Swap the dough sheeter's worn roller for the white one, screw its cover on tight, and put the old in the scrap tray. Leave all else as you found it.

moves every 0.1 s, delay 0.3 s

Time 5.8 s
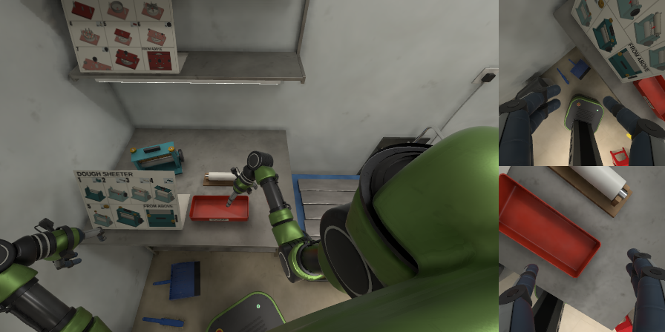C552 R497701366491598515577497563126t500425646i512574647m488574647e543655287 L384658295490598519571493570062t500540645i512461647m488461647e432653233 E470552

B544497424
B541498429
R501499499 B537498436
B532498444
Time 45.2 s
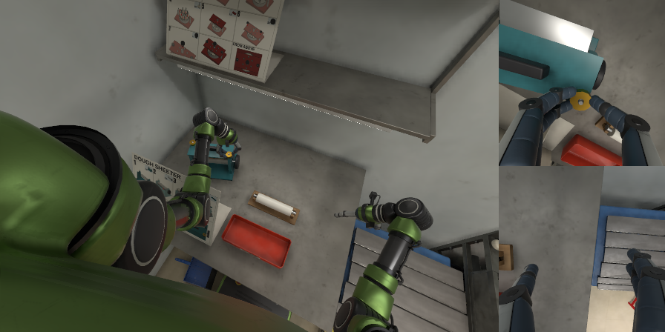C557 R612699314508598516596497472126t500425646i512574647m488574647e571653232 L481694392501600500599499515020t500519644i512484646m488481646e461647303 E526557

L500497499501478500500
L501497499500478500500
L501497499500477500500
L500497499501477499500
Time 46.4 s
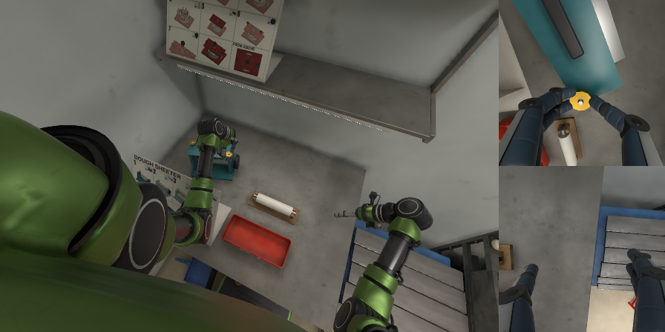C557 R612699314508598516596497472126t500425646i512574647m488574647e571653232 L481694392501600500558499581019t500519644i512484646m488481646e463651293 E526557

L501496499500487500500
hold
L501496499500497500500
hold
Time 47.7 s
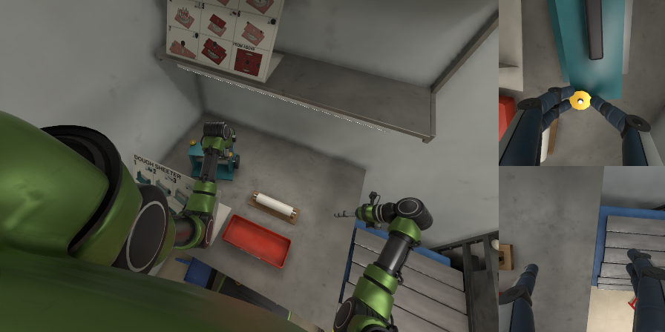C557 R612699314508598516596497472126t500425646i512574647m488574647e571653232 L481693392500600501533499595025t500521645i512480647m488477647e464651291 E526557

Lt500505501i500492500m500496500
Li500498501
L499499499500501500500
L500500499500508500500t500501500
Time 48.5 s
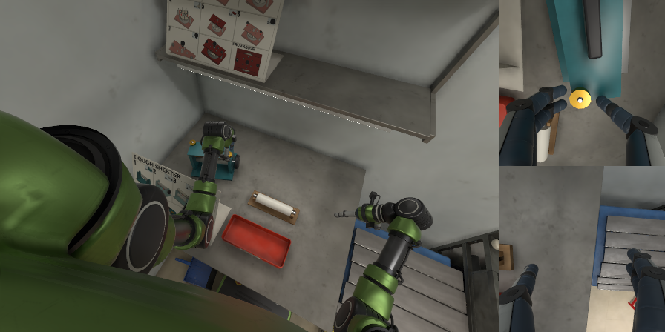C557 R612699314508598516596497472126t500425646i512574647m488574647e571653232 L481694392500600501537499593043t500530645i512470647m488471646e464651292 E526557

L500499499500542499500
L499499500500542499500
L500498500500542499500
L500499499500542500500
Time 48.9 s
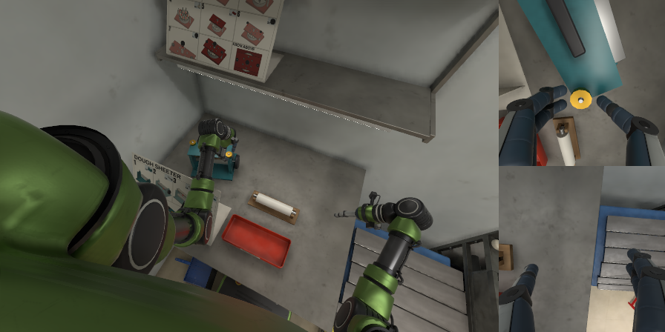C557 R612699314507598516596497472126t500425646i512574647m488574647e571653232 L481694392500600500566500575043t500531645i512470647m488471646e463650294 E526557

L500499499500543500500
L500499499500543499500
L499499499500543499500
L499499499500542499500
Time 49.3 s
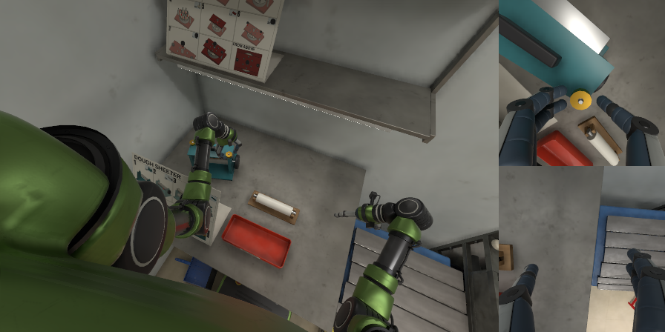C557 R612699314508598516596497472126t500425646i512574647m488574647e571653232 L481694392500600500596500529043t500531645i512470647m488471646e462647303 E526557

L500499499500541500500
L501499499500535500500
L501499498500527500500
L501499498499516500500
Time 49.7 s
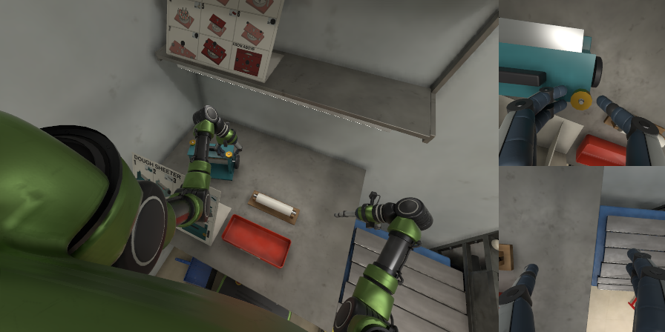C557 R612699314508598516596497472126t500425646i512574647m488574647e571653232 L481694393501600500598499479043t500531645i512470647m488471646e462644311 E526557

hold
hold
Lt500496500i500505500m500504500
hold
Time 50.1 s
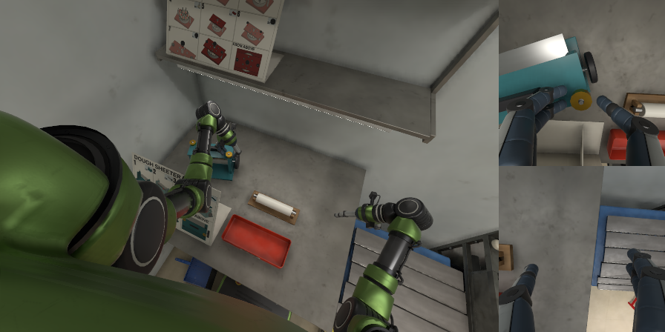C557 R612699314508598516596497472126t500425646i512574647m488574647e571653232 L481694393501600500587499450043t500531645i512470647m488471646e462641315 E526557

Lt500495500i500506500m500504500
Lt500496500i500506500m500504500
Lt500496500i500506500m500504500
Lt500496500i500506500m500504500
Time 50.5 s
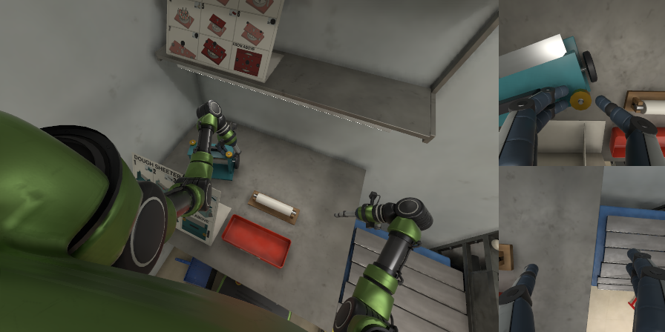C557 R612699314508598516596497472126t500425646i512574647m488574647e571653232 L481694393501600499587499450036t500527645i512474647m488474646e462641315 E526557

Lt500496500i500506499m500504500
Lt500496500i500506499m500504500
Lt500501500i500501500m500501500
Lt500487495i500510496m500509497
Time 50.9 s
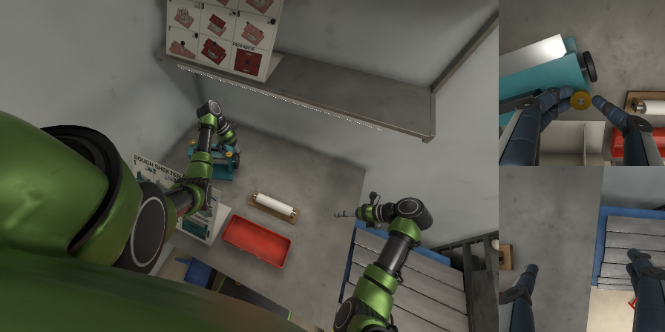C557 R612699314508598516596497472126t500425646i512574647m488574647e571653232 L481694393501600499587499450026t500522645i512481647m488478646e462641315 E526557

Lt500474487i500521491m500520492
Lt500465480i500528486m500527488
Lt500467481m500527488
L499499499501496500500t500468482i500527487
L499498499501491500500
L499498499500485500500
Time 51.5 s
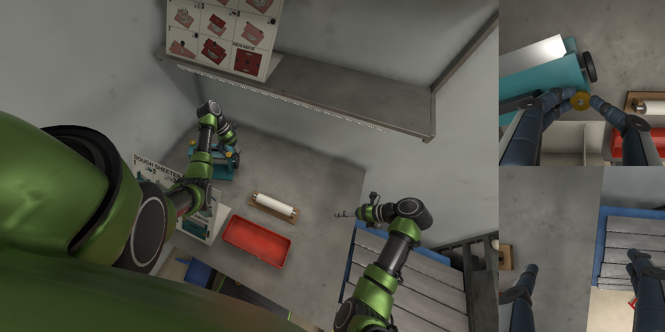C558 R612699314508598516596497472126t500425646i512574647m488574647e571653232 L481694392501600499587499450020t500519644i512484646m488480646e462641315 E526557

L499498499500481500500
L499498499500478499500
L499498499500477499500
L499498498500477499500
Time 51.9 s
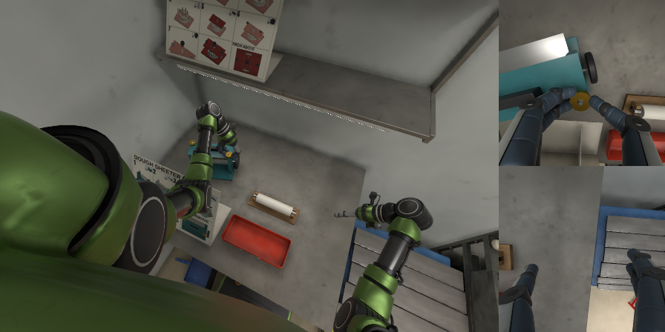C557 R612699314508598516596497472126t500425646i512574647m488574647e571653232 L481694393501600500592499460019t500519644i512484646m488480646e462642313 E526557

L500498498500477500500
L500498498500477500500
L500498498500477500500
L500498498501477499500
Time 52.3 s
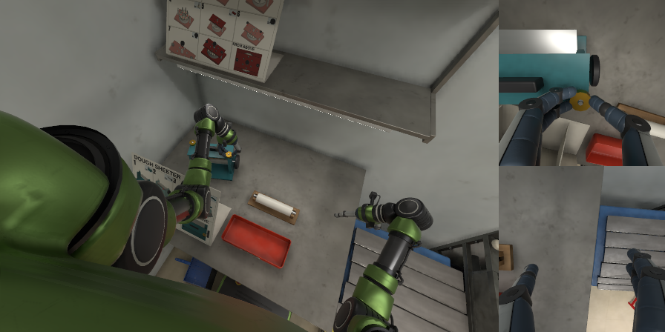C558 R612699314508598516596497472126t500425646i512574647m488574647e571653232 L481694392501600500599499485019t500519644i512484646m488480646e461645308 E526557

L500498498501477499500
L500498498500477499500
L500497498500477500500
L500497498500477500500
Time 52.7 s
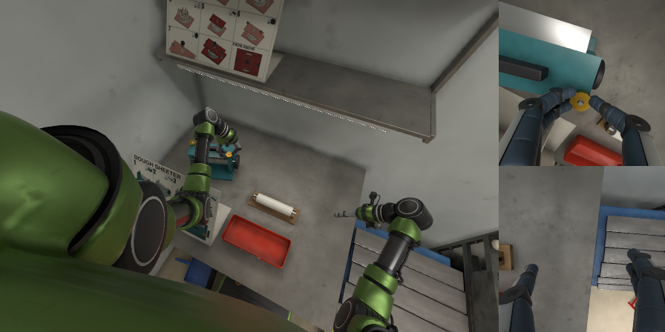C558 R612699314508598516596497472126t500425646i512574647m488574647e571653232 L481694392501600500600499509019t500519644i512484646m488480646e461646305 E526557

L500497498501477500500
L500497498501477500500
L500497498501477500500t500469483m500528487
L501497498500477499500
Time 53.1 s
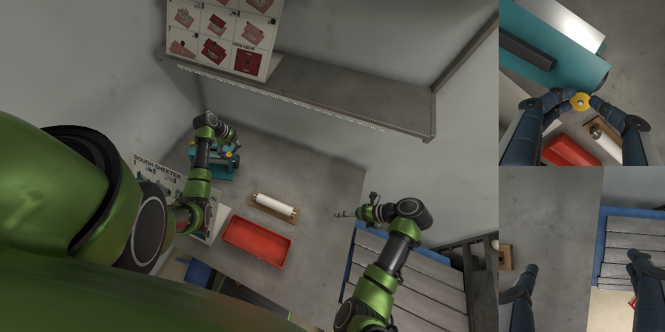C558 R612699314508598516596497472126t500425646i512574647m488574647e571653232 L481694392501600500594499535019t500519644i512484646m488480646e462648300 E526557

L501497498500478499500
L501497498500478499500
L501497498501477500500
L501497498501477500500
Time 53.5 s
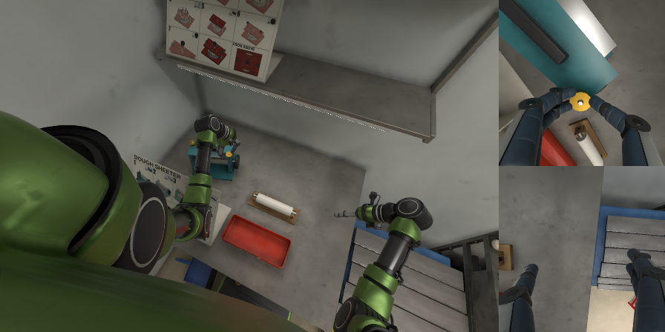C558 R612699314508598516596497472126t500425646i512574647m488574647e571653232 L481694392501600500579499561019t500519644i512484646m488480646e462650296 E526557

L501497498501477500500
L501497499500477500500
L502497499500478500500
L502496499501480500500
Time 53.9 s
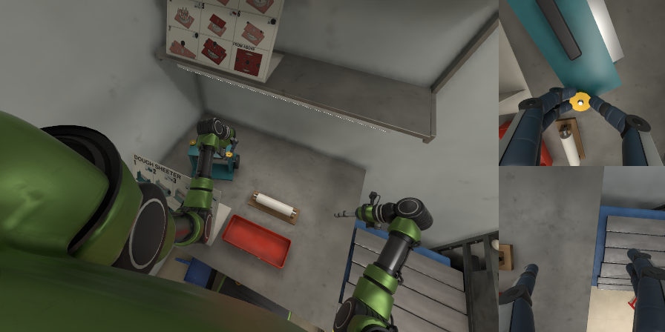C558 R612699314508598516596497472126t500425646i512574647m488574647e571653232 L481694392500600501561499580019t500519644i512484646m488480646e463651293 E526557

L502496499501484500500
L502497499501489500500
hold
hold
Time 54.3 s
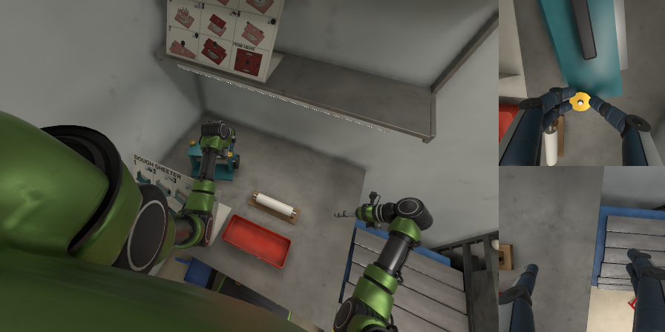C557 R612699314508598516596497472126t500425646i512574647m488574647e571653232 L481694392500600500542500591019t500519644i512484646m488480646e464651292 E526557

hold
hold
Lt500483494i500514495m500515495
Lt500501500i500501500m500501500
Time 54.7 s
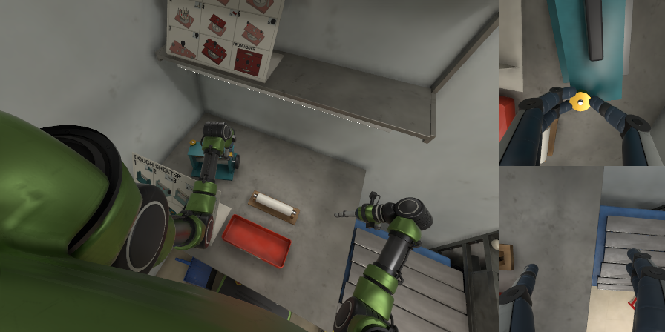C557 R612699314508598516596497472126t500425646i512574647m488574647e571653232 L481694392500600501532499595019t500519644i512484646m488480646e464651291 E526557

Lt500501500i500499500m500499500
L502497499t500502500i500498500m500498500
Lt500503500i500497500m500497500
Lt500508500i500490499m500493499
Lt500508501i500489499m500493500
hold
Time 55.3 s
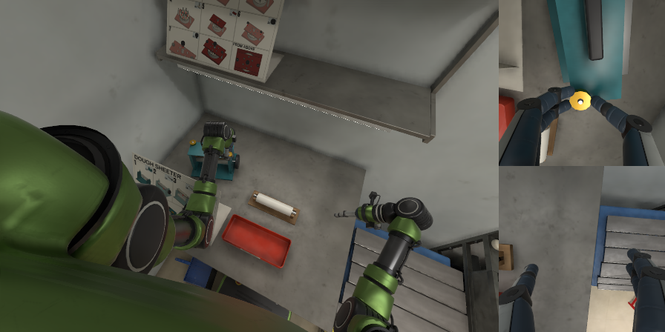C557 R612699314508598516596497472126t500425646i512574647m488574647e571653232 L481694392500600501532499595026t500522644i512480647m488477646e464651291 E526557

Li500497501m500498501
hold
L499500499500504500500t500501500
L500500498500512500500i500501500
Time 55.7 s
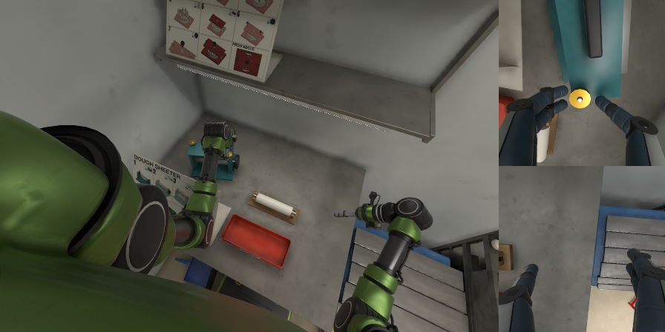C557 R612699314507598516596497472126t500425646i512574647m488574647e571653232 L482693392500600501533499595042t500529645i512470646m488471646e464651291 E526557

L500500498500522500500
L500500498500532500500
L499500499500538500500
L499499500500541499500
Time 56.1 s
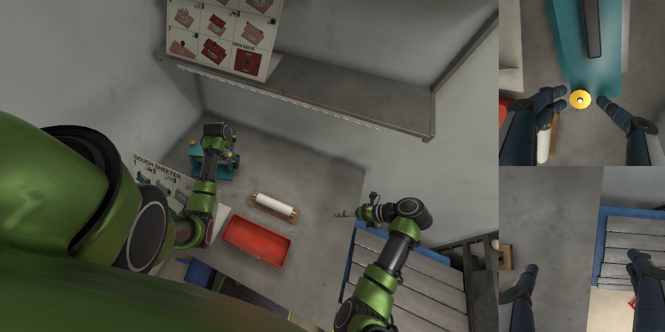C557 R612699314508598516596497472126t500425646i512574647m488574647e571653232 L481694392500600501537499593043t500530645i512470647m488471647e464651292 E526557

L500499500500542499500
L500499500500542499500
L500499499500543500500
L499499499500542500500
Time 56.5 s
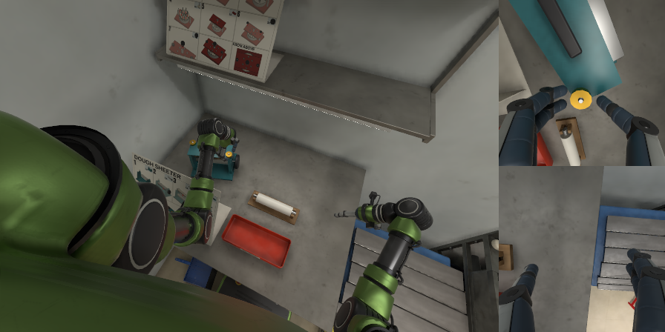C557 R612699314507598516596497472126t500425646i512574647m488574647e571653232 L481694392500600501575499566043t500530645i512471647m488471647e462650296 E526557

L500499499500543500500
L500499499500542499500
L500498499500542499500
L499499499500542500500
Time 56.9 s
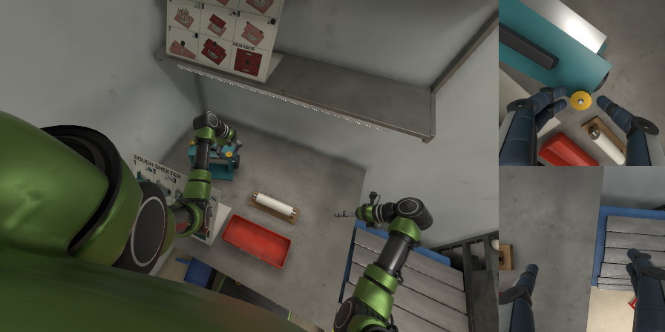C557 R612699314508598516596497472126t500425646i512574647m488574647e571653232 L481694392500600501597500522043t500530645i512471647m488471647e461647303 E526557

L500499499500538500500
L500499498499532500500
L501499498499522500500
hold
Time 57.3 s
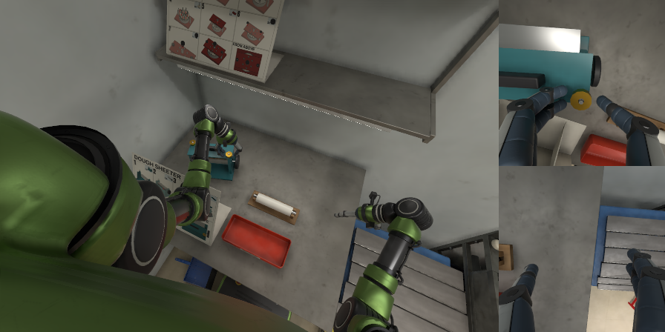C557 R612699314508598516596497472126t500425646i512574647m488574647e571653232 L481694393501600501598499479043t500530645i512471647m488471647e462644310 E526557

hold
hold
L500499499500500500500t500496500i500505500m500505500
hold
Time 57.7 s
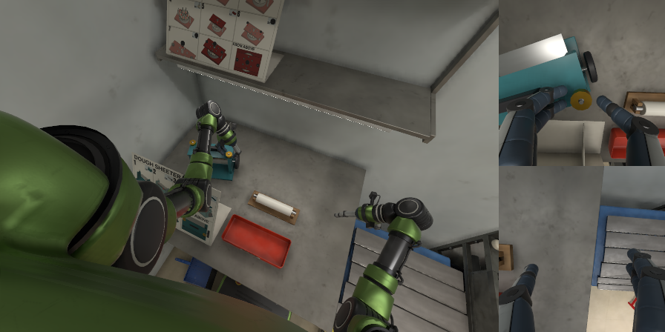C557 R612699314508598516596497472126t500425646i512574647m488574647e571653232 L481694393501600500587499450043t500530645i512471647m488471647e462641314 E526557

L500500499t500496500i500505500m500505500
Lt500496500i500505500m500505500
Lt500496500i500505500m500505500
Lt500496500i500505500m500505500
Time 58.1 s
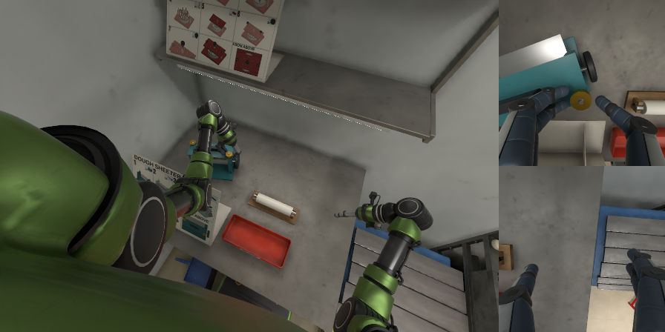C557 R612699314508598516596497472126t500425646i512574647m488574647e571653232 L481694393501600500586499450036t500527645i512474647m488474647e462641315 E526557

Lt500496500i500505500m500505500
Lt500496501i500505500m500501500
Lt500501501i500502500
Lt500487495i500510496m500512496
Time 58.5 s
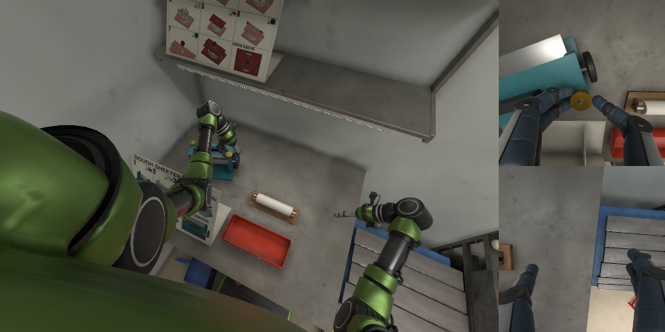C557 R612699314508598516596497472126t500425646i512574647m488574647e571653232 L481694393501600500587499450026t500523645i512480647m488479647e462641315 E526557

Lt500474487i500520491m500522491
Lt500474487i500520491m500522491
L499498498500498500500t500475488i500520492m500522491
L499498498500493500500t500476489
L499498498500488500500
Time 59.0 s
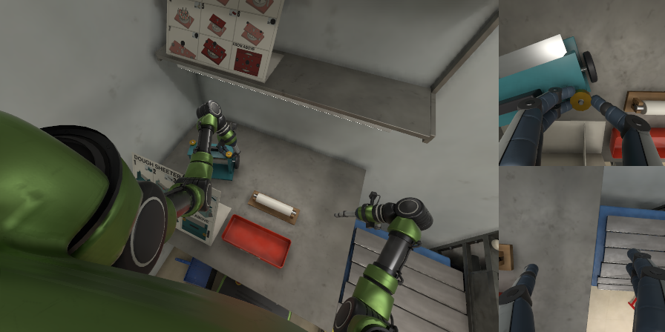C557 R612699314508598516596497472126t500425646i512574647m488574647e571653232 L481694393501600500587499450022t500520645i512482646m488481647e462641315 E526557

L499498498500483500500t500473487i500522491m500525490
L499498498500480500500t500470484i500524489m500528488
L499497498500478500500t500467481i500526487m500530485
L500497498500477500500i500526488m500530486
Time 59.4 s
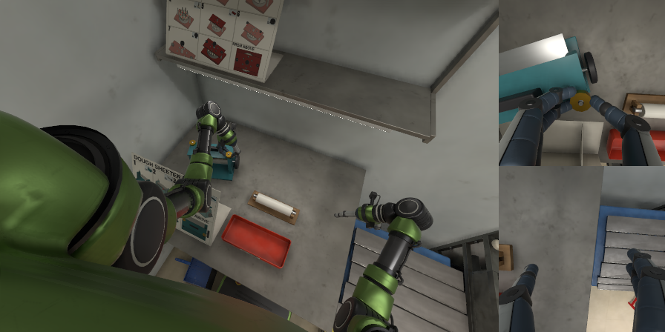C558 R612699314507598516596497472126t500425646i512574647m488574647e571653232 L481694392501600500591499458020t500520644i512484646m488481646e462642313 E526557

L499497498500477500500
L499497498501477499500t500468482
L500497497501477499500
L500497497501477499500
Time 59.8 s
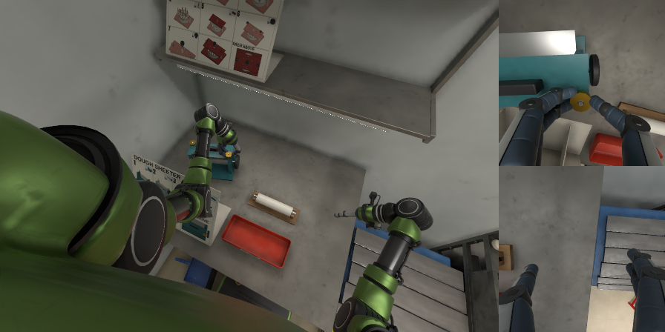C558 R612699314508598516596497472126t500425646i512574647m488574647e571653232 L481694392500600500598499482019t500519644i512484646m488481646e461644309 E526557

L500497497500477500500
L500497497500477500500
L500497497500477500500
L500497497500477499500
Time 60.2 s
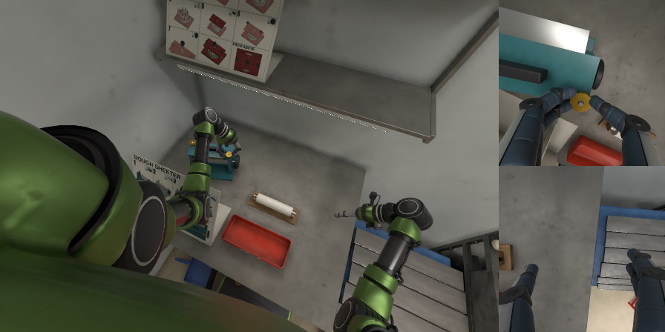C558 R612699314508598516596497472126t500425646i512574647m488574647e571653232 L481694392501600501600499508019t500519644i512484646m488481646e461647304 E526557

L501497497500477499500
L501497497500477500500
L501497497501477500500
L501497497501477500500
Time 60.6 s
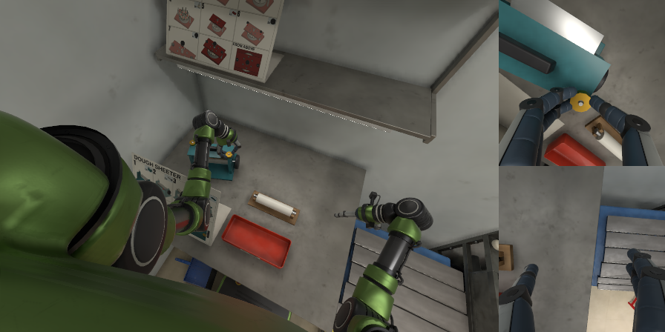C558 R612699314508598516596497472126t500425646i512574647m488574647e571653232 L481694392501600500594499534019t500519644i512484646m488481646e462648300 E526557

L501497498501477499500
L502496498500477499500
L502496498500477500500m500531485
L502496498500477500500
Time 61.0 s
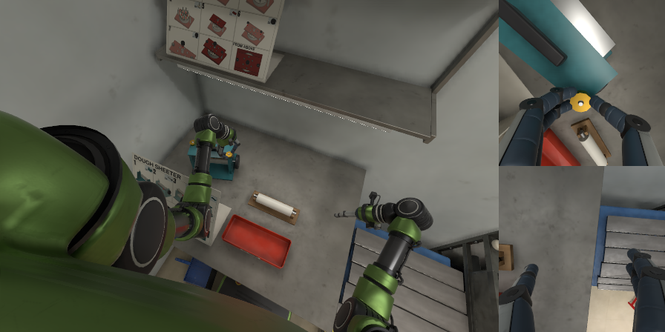C558 R612699314508598516596497472126t500425646i512574647m488574647e571653232 L481694392500600501584499555019t500519644i512484646m488481646e462649297 E526557

L502496498501477500500
L502496498501477500500
L502496498501477500500
L502496498501478500500
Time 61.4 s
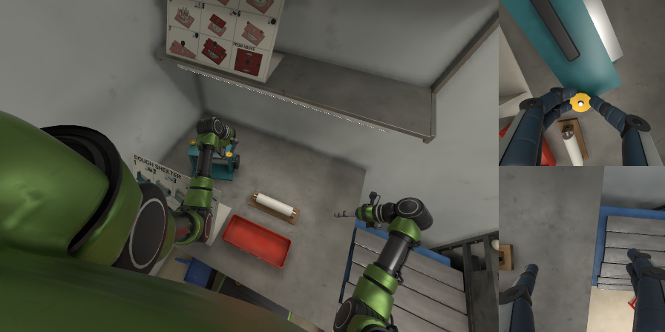C558 R612699314508598516596497472126t500425646i512574647m488574647e571653232 L481694392500600500564500577019t500519644i512484646m488481646e463651293 E526557

L503496499501481499500
L503496499501486499500
hold
L503496499
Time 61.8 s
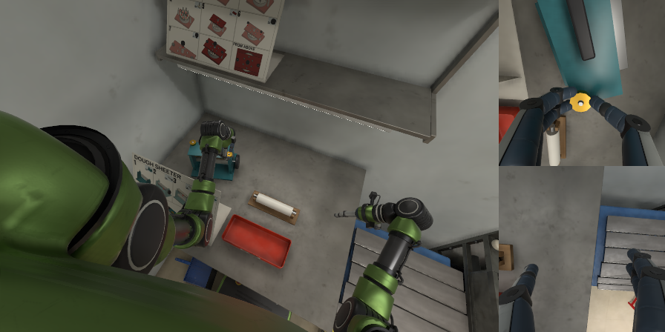C558 R612699314508598516596497472126t500425646i512574647m488574647e571653232 L481694392500600500541500591019t500519644i512484646m488481646e464651291 E526557

hold
hold
Lt500483493i500514495m500517494
Lt500501500i500501500m500501500
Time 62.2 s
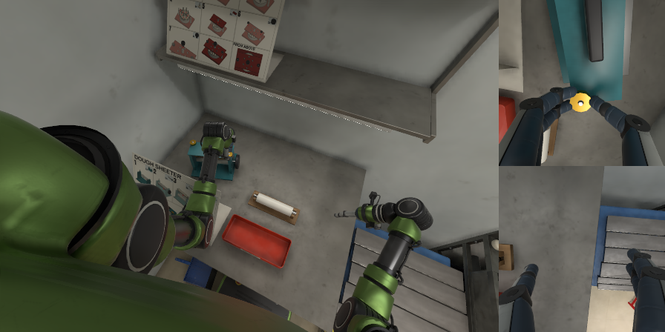C557 R612699314508598516596497472126t500425646i512574647m488574647e572653232 L481694392500600501533499594019t500519644i512484646m488481646e464651291 E526557

Lt500501500i500499500m500499500
Lt500502500i500498500m500498500
Lt500503499i500497499m500497499
Lt500508500i500490499m500492499
Lt500510501i500489499
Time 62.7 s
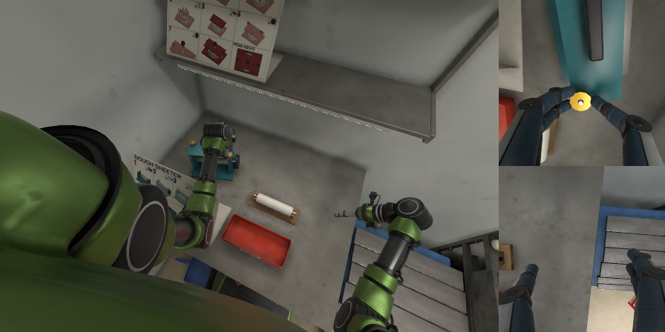C557 R612699314508598516596497472126t500425646i512574647m488574647e571653232 L481694392500600501533499595025t500522644i512481647m488478647e464651291 E526557

Lt500506501i500490500
Lt500502501i500496500
hold
L499499499500504500500i500501500
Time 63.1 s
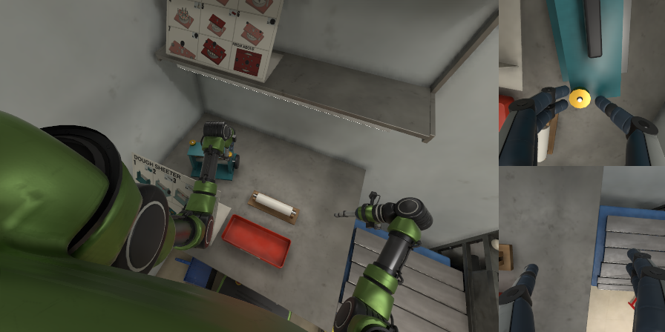C557 R612699314507598516596497472126t500425646i512574647m488574647e571653232 L482693392500600501533499594042t500530645i512471646m488471646e464651291 E526557

L500500498500512500500
L500500498500521500500
L500500498500530500500
L499500499500536500500
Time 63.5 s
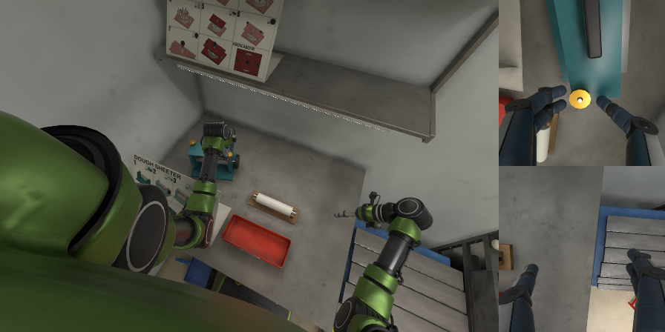C557 R612699314508598516596497472126t500425646i512574647m488574647e571653232 L481693392500600501537499593043t500530645i512470646m488470646e464651292 E526557

L499499500500540500500
L500499500500541500500t500501500
L500499500500541500500
L500499499500540499500
